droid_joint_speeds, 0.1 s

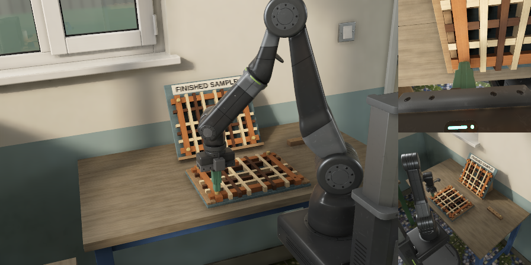R joints -61 26 112 0 41 61, 284 276 852, 0 0 -100, 0 -100 0, 0. Torso joints 389. Base. Camera -788 621 1481, 90 -25 -36, -29 -95 -6

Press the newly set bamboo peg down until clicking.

[0.00, -0.13, -0.04, 0.00, 0.17, 0.00, 1.00, 0.000, 0.000, 0.000, 0.00]
